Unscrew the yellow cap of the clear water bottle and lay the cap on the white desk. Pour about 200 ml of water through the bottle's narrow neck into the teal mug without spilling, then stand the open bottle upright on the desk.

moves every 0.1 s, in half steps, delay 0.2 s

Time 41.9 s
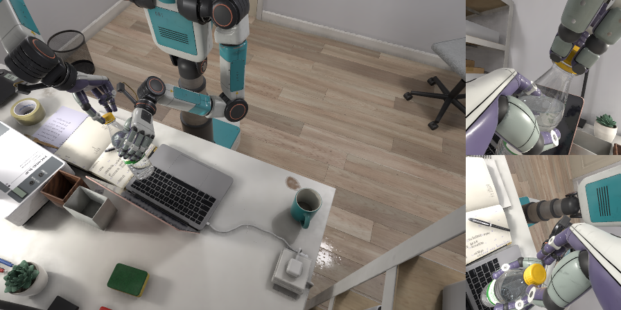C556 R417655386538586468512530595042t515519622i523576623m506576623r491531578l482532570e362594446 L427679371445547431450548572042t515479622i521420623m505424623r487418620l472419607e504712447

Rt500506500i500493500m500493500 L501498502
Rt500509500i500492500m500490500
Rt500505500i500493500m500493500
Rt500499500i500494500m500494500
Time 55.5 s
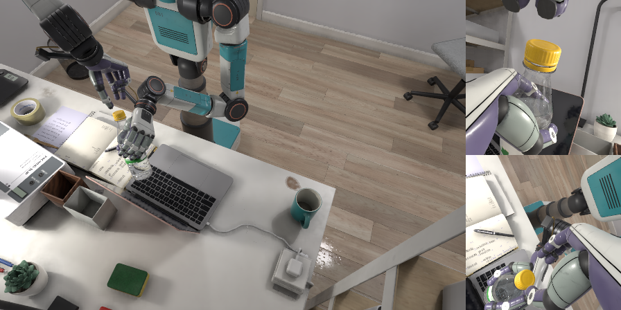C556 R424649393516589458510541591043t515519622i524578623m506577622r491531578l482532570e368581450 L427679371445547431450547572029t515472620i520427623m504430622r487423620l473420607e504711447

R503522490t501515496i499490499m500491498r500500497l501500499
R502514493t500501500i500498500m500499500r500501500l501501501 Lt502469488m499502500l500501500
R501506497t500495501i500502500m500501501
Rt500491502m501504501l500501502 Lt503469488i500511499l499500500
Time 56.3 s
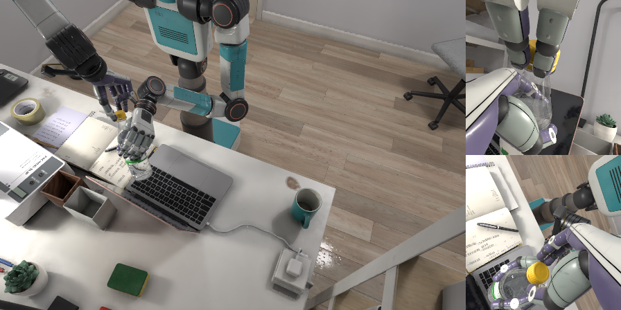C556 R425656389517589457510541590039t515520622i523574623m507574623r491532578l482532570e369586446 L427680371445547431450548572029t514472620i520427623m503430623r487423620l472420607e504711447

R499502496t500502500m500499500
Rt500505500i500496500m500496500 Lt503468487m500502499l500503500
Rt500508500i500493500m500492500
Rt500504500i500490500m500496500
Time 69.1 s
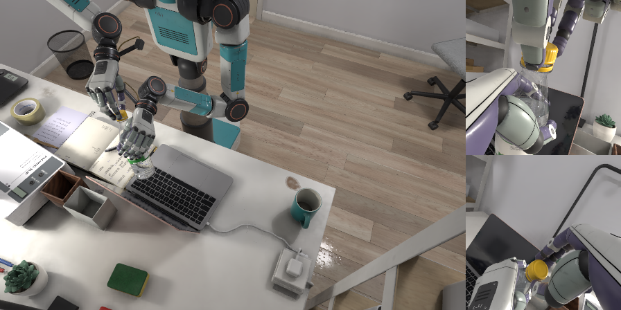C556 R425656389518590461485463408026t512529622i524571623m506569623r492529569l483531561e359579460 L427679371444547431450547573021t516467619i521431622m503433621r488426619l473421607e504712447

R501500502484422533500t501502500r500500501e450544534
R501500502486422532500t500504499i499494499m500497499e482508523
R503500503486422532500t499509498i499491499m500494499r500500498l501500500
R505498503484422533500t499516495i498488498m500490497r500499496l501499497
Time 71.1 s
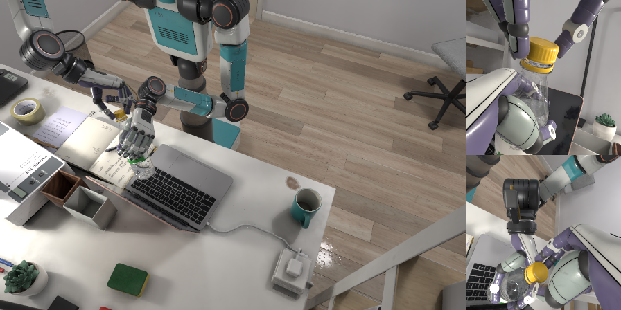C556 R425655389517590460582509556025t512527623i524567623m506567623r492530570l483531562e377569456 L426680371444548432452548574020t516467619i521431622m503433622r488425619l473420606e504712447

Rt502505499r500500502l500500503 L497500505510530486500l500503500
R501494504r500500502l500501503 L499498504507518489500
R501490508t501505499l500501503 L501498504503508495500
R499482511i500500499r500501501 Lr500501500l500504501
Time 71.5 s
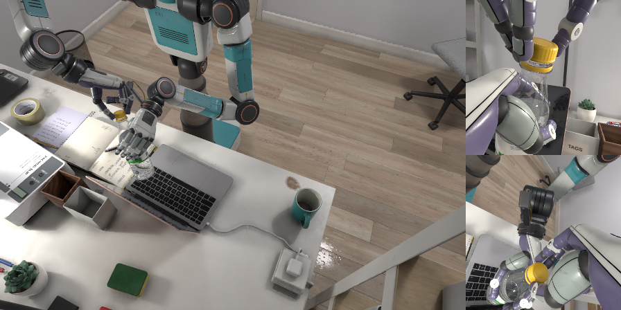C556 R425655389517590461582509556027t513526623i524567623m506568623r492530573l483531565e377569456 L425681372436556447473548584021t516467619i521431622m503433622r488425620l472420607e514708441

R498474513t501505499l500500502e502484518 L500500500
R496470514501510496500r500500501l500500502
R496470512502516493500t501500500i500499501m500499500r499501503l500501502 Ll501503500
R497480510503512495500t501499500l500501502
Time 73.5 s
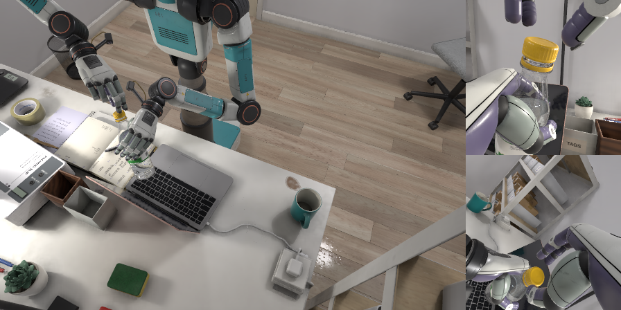C556 R424651391517591463557460428042t515519622i523576623m506576623r491532578l481532570e340593474 L425681372436557449475547585021t516467619i521431622m504433622r488425619l473419607e515708440

R502512493506546481500
R506520492502518493500
R506520492
R504514494 Lt501476490r501503500
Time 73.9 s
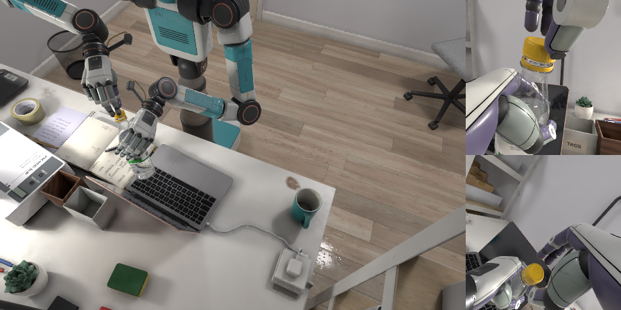C556 R424653390518590461515459410042t515519622i523576623m506576623r491532578l481532570e338606467 L425681372436557449475547584020t516468619i521431622m504433622r487426619l472420607e515708440

hold
R500502500t500503500i500499500m500498500
Rt500506500i500495500m500494500 Lt501476491r500501500
Rt500506500i500492500m500491500
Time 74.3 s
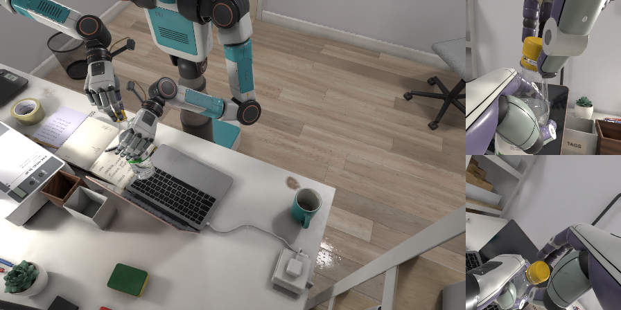C556 R425656389518590461514458410042t515519622i523576623m506576623r491532578l481532570e339609464 L425681372436557449475547584020t516467619i521431622m504433622r488426619l472420607e515708440

Rt500505500i500490500m500494500
Rt500504500i500495500m500494500
Rt500504500i500501500m500500499
Rt500502500i500499500m500498500
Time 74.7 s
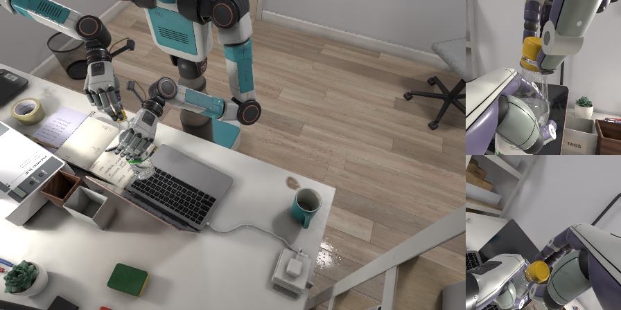C556 R424656389518590461514458410030t515525622i524570623m506570623r491532578l481532570e339609464 L425681372436557449475548584021t516468619i521431622m504433622r488426619l472420607e515708440

Rt501516495i499489498m500491497r500499498l501500499
Rt504530486i498479495m499481493r501499496l502499496
Rt505539479i497474492m499477489
Rt504535482i497477493m499480491r500499496l502499496
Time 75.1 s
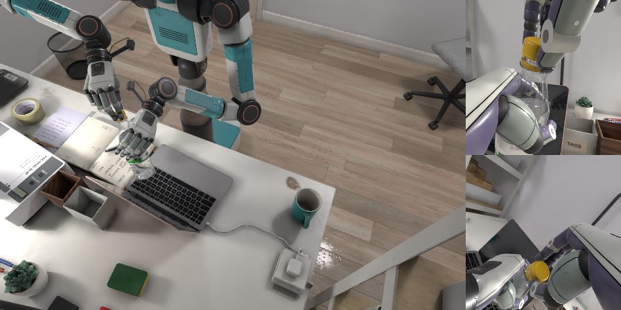C556 R424656389518590461514458410025t515528622i524568623m506568623r491531578l482532570e339609464 L425681372436557449475548584020t516467619i521431622m504433622r488426619l472420607e515708440

Rt504533484r500499496l501499496
Rt504530487i496481495m498483493r500499496
Rt503524490i496484496m499485495r500499496l501499496
Rt503519493i497487497m499489496r500499496l501500496
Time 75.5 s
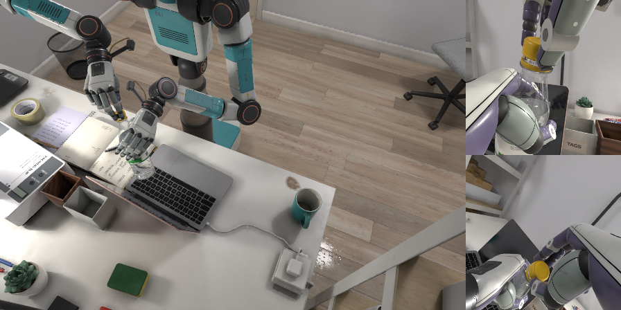C556 R424656389518590461514458410022t515529622i525566623m507567623r492530573l483531564e339609464 L425681372436557449475548584020t516467619i521431622m504433622r488426619l472420607e515708440

R501498502499496503500t502512496i498491498m500492497l501500498
R501498502494468515500t501505499i500497500m500497499r500500501l500500501
R501498502490440527500t500501500i501500500m500500499
R501500504486428532500t499500500i501500500m500501500r500501502l500500502e500444532
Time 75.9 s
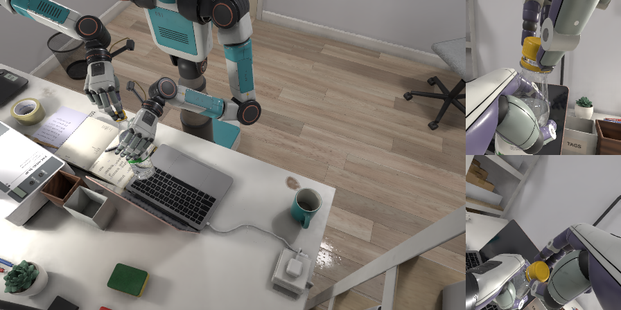C556 R425656389517590461520458411024t515528622i525567623m506567623r492529569l484530560e339609464 L425681372436557449475548584020t516468619i521431622m504433622r488426619l472420607e515708440

R503498503485424530500t500501500l500500502
R502498499485424530500
R501496497483424531500
R500496500484426533500t501502499i499500499e603388474
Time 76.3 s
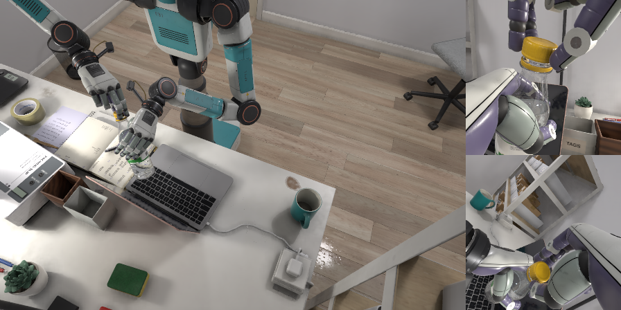C556 R425656389517591461571461441027t514526622i526568624m506569623r492530572l483530562e340597470 L425681372435557449475548584020t516467619i521431622m504433622r488426619l472420607e515708440

R499498503486426534500m500498499
R499500503488426534500t501503499
R499500503488426532500t501504499i498497499m501497499r499501506l499502508 L499498503r500503500l502503500
R501500504488426532500t501515496i498490499m500492498r499501503l499502506
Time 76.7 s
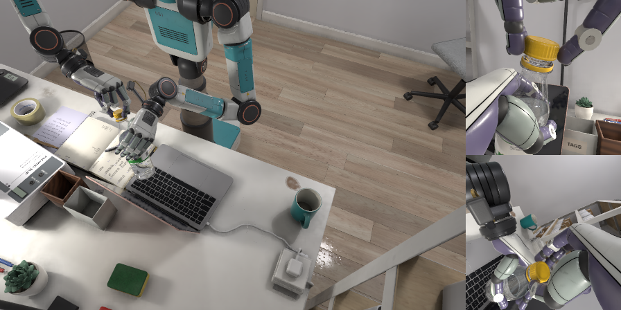C556 R424655389517590460598480496027t515527622i525568623m506569623r492530572l483530563e360573465 L425681372436557449475548584020t516467619i521431622m504433622r488426619l472420607e515708440

R501500504488432532500t503529488i497483496m500485494r500500499l500501502
R501494504492458520500t505542477i497476493m499478490r500499496l501500497 Lr500500499l502500500
R499488504t505538481i497480494m499481492r500499496l502500496 Lm500503498r500499500l501504501
R496482508500498500500t505531485i497484495m499484493r500499496l502500496 Lr500501500l501504501
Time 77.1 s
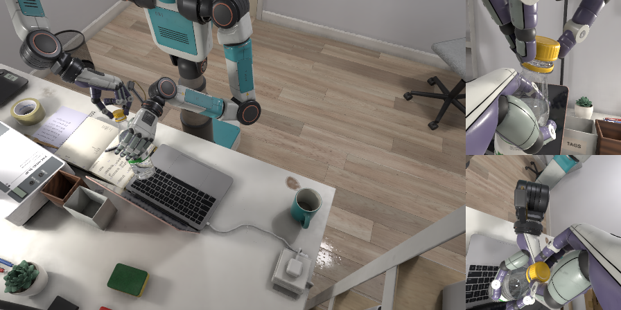C556 R425655389517590460588505547023t514529621i524566623m506567623r491531575l482531567e373569458 L425681372436557449475548584020t516467619i521431622m504433622r488426620l473420606e515708440

R496476512t504523491i497488497m500488495r500499496l501500496 Li499507499r500506499l501502500
R496472514t503514495i498493498m501493497r500499496l501499496 Lm500501499l501503501
R496472512t502509497i499495499m501495498r500499496l500499496 Lr500501500
R496482508t502506498i499496499m500496499r500499496l500500497
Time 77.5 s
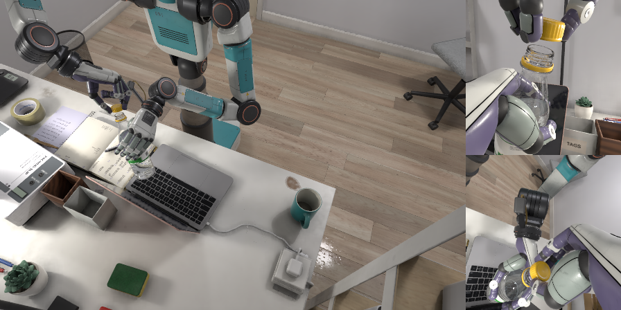C556 R424651391517590460587505549022t514529621i524566623m506567623r492530571l484531562e374567459 L425681372435557449475547584020t516467619i521431622m504434621r488426619l473419607e515708440

Rt501505499m500496499r500499496
Rt501510497i499494499m500494498r500500496
Rt502516495i498491498m500492497
R501498502502504499500t502520493i498490498m500491497 L504496499499498498500
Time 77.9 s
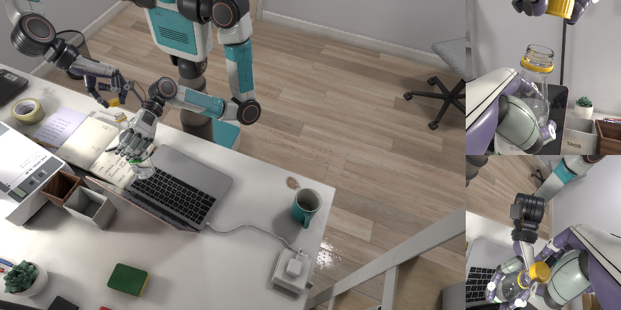C556 R423648392517590460587505549025t515527622i524566623m506568623r492528567l483531558e373565462 L425681372436557449475547584020t516467619i521431622m504434620r488425619l472419607e515708440

R501494502506522492500t502520493m500491497r500500497 L520492491499496498500
R499492503507540483500l501500500 L540488482502494499500e526492489
R497492505507548478500t502519494 L564482470504490499500
R498492507509548478500t502518494 L580476460503486497500e545482483
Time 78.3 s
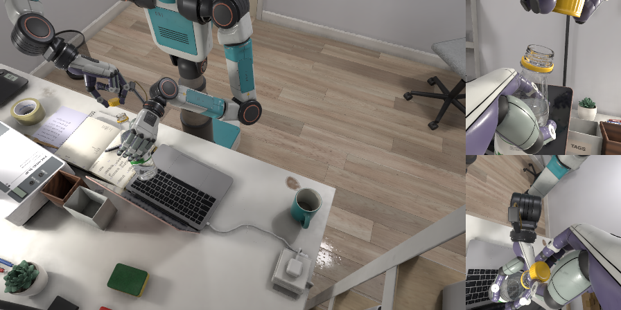C556 R423648392517590461592500539023t515528621i524566623m506567623r492529565l483531557e373565463 L428680370437557448474547584020t516467619i521431622m504434620r488425619l472419607e516708440

R499490504509548478500t502520493m499490496 L587476458503484497500
R499490504510548480500t503521492i498489497m499489496 L590476459503484497500e552476485
R498492507510548480500t503522492i498488497 L590474459505486496500
R500496506508546480500 L590470459506486498500e552470485
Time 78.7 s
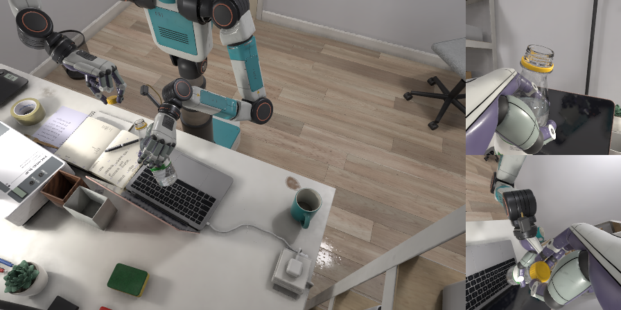C556 R423646393517590461598482502023t514529621i524566623m506567622r492528565l484531556e365566470 L446676361443559443465545582020t516467619i521431622m504434620r488425619l472419607e525704437

R513510508509530489500 L590472459504484499500
R532528512508512499500 L589474457503484497500e549468490
R554548516511508502500t502518494i499491498m501492497 L591476457503484497500
R568562519514510504500t501514496i499493499m501494498 L591474457503484497500e546466493
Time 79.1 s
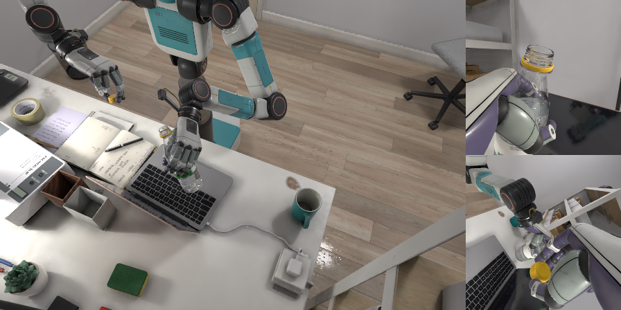C556 R424647394516591463592473473023t515529621i524566623m505567622r492528565l484531556e359567475 L466670352450562439457543579020t516467619i521431622m504434620r488425619l472419607e537698434

R569568523515510506500t502515496m500493498 L592472460505484496500
R569568523515508506500t502517494i499491498m500492497 L595472462505484496500e543466496
R570566521516510503500t502518494m500491497 L595478468504484499500e544468504
R570566521516510503500t501513496i499493498m500493498 L595482474504482499500
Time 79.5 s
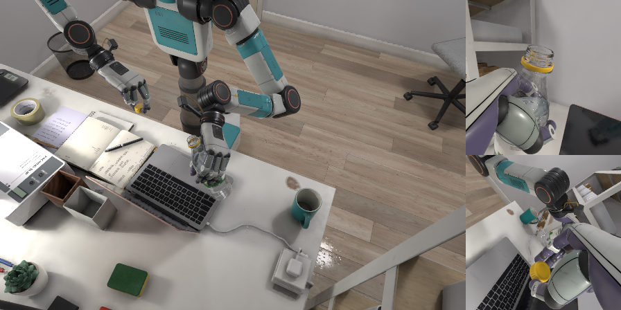C556 R439661398510595472591480464024t514529622i524567623m506568623r492528565l484531556e362572464 L487665342458564436448541575020t516467619i521431622m504434620r488425619l472419607e547690432

R568566521515510506500t501510497i499495499m500494498 L597484482505482496500
R568566521515510506500t501512496i499494499m500493498e527574430 L601488491505482496500e538476525
R568566521514510504500e521594432 L601492500505482496500
R568568521516510503500t502514495i499492498m500492497 L597496505505482496500
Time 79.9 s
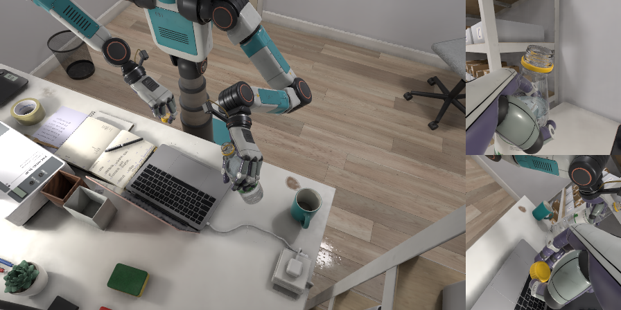C556 R454677403505599484588488455024t514528622i525567623m506568623r492528565l484531556e368583448 L509662336467567434439539569020t516467619i521431622m504434620r488425619l472419607e556684435

R566570520514510504500t502511497i499494499m500494498 L599500511505482496500
R562574521512508504500m500493498e548584450 L603504518506482498500e517500549
R548582517510506503500t502515495i498492498m500492497l500500501e529608461 L601508523506482498500
R532590512507506502500t502518494i498491498m500491497e512628473 L597508524505482496500
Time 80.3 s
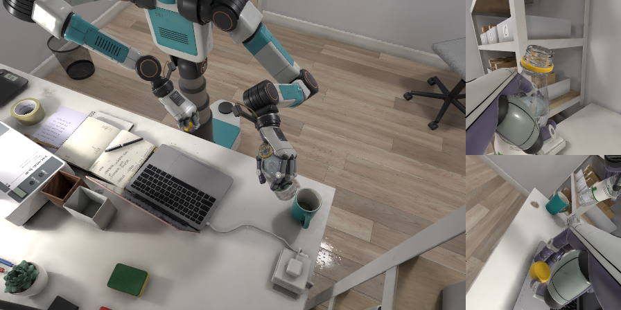C556 R469693407501600495585497447024t514528621i525566623m506568623r492528565l484531556e377601433 L532662338477570432431537562020t516467619i521431622m504433620r488425619l472419607e562682443

R515596508e493644492 L595510525505482496500i500507499m500501500r500502499e508506542
R505594503t502516495i499493498m499492497e480644509 L595508525505484496500
R499572503500500500500t502514496i499493499m499493498e482612517 L596504527505484496500
R501546502t502516495m500492497 L594508527506482498500r500505499
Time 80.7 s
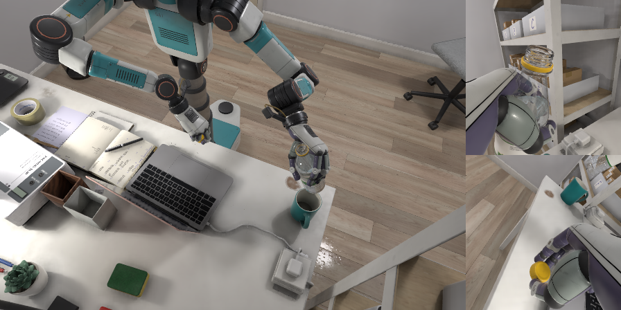C556 R475713409499600500583501444023t514529621i525566623m506567623r492528565l483531557e381629427 L555665343486572432424536554020t516467619i521431622m504433621r488426619l472419607e565684454

R499526498t502515496 L598508526506482498500e505498528
R500514500t502513496m500493498 L596506527506482498500
Rt501511497i498494499m500494499 L575504521503486497500
R498504501t502510497 L551502514503490497500t501476490r500503500
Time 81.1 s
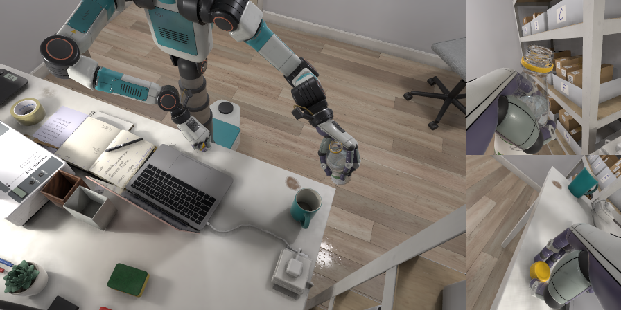C556 R475723409499600501583501444023t515529622i525566623m506567623r492528565l483531557e379645429 L577667349495575434418535545020t516467619i521431622m504433621r487426619l472419607e566684461

Ri499495499m500495498 L528500507
hold
Rt501509498m500496499 Lr501502500
Rt501510497m500495498
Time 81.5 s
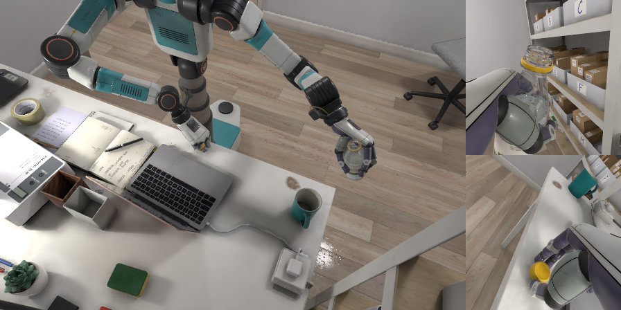C556 R476723409499600500583501445024t515528622i524566623m506567623r492528565l483531557e379645430 L587668351500576435416535541020t516467619i521431622m504433621r487426619l472419607e566684464

Rt502514496i498492498m500492498
Rt502515495
Rt502517495i498491498m500491497 L498496501
Rt502519494i499490498m500490497 L497496499502500499500
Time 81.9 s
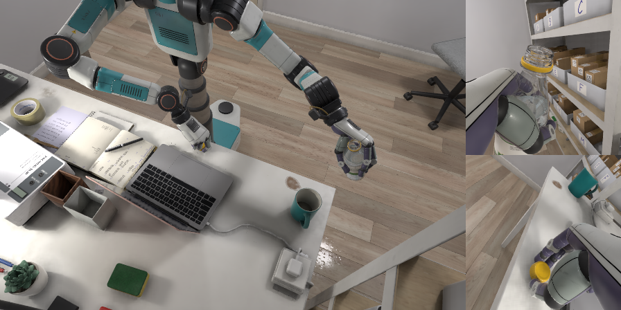C556 R476723409499600500583501445023t515528621i524566623m506567623r492528565l483531557e379645430 L587668351500576434416535541020t516467619i521431622m504433621r488426619l472419607e566684464

Rt502520494
hold
Rt502518494i498491498 L499498503
Rt502515495i498493498m500492497 Le503494503
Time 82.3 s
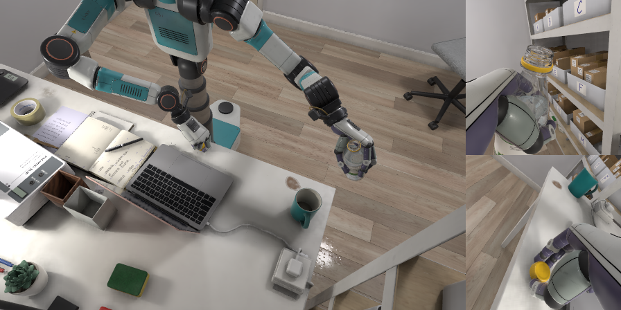C556 R475723409499600500583501445023t515529622i525566623m506567623r492528565l483531557e379645430 L587668351500576435416535541020t516467619i521431622m504433621r488426619l472419607e566684463

Rt502514496m500493498
hold
Rt501507498i499496499m500496499r500500499
Rt499500500i500500501m500499500r500500501l501500500
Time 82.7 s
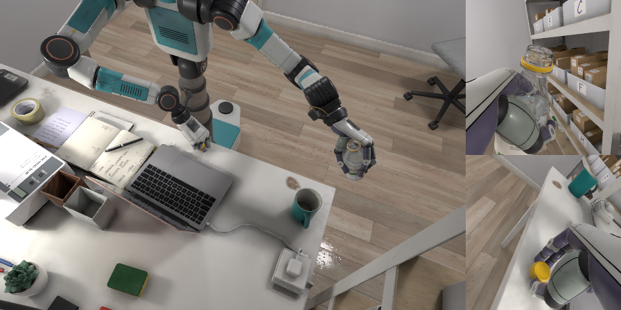C556 R475723409499600500583501444023t515529622i525566623m506567623r492528565l483531557e379645430 L586668351500576435416535541020t516467619i521431622m504433621r488426619l472419607e566683464

Rt500499500m500501500r500500499l500500499
Rt500499500i500501500r500500499l499500500
Rt500499500m500502500r500500499l500500501
Rt500498500i500502500m500502500l500500501
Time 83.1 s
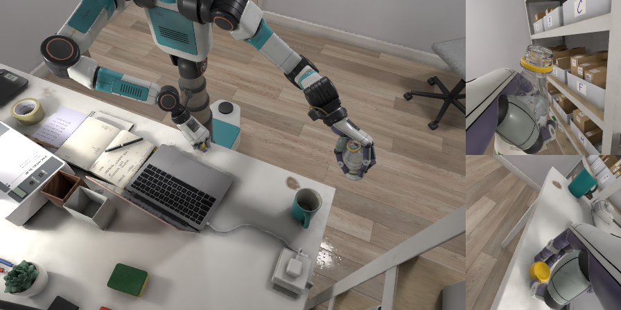C556 R476723409499600500583501445025t515527622i525568624m506568623r492528565l483531556e379645430 L586668351500576435416535541020t516467619i521431622m504433621r488426619l472419607e566683464

Rt500494500i501508499m500506500r500500501
Rt500490500i500514499m500510500r500500503l500499505
Rt500488501i499510499m500511500r499502509l500501509
Rt501490501i498505498m501510500l500500507
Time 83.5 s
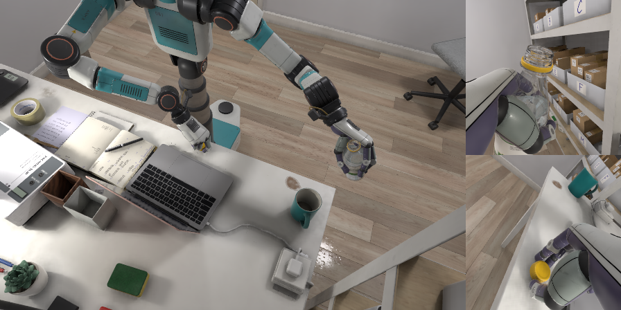C556 R476723409499600500583501444030t515526621i525571624m506570622r492528565l483531557e379645430 L586668351500576435416535541020t516467619i521431622m504433621r488426619l472419607e566683464

Rt501492501i499498499r499501505
Rt500497501i499497500m500499501r500502506l500502507
R499502503t501506500i500497501m500496500r500501504
Rt502522495i499490500m499488498r500501500l500501502
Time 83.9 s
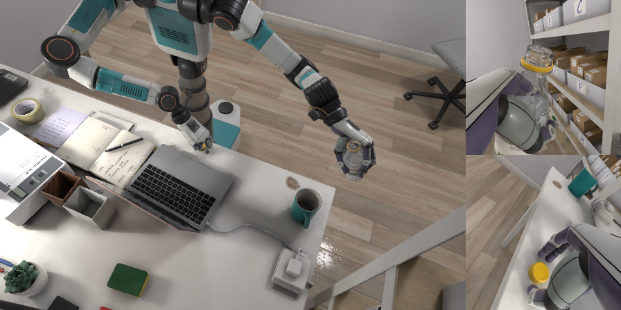C556 R476723409499600500583501444045t515520621i524578622m506581622r491530573l482531564e379645430 L586668351500576435416535541020t516467619i521431622m504433621r488426619l472419607e566683464

Rt504537486i498482497m499480494r500499496l501499496
Rt504537484i498480496m499480494l501499496
Rt502521491i499484496m500485496r500499496l502500496
R496494501t500511497i499489498m501490498r500499496l502500496 L501500502503500497500
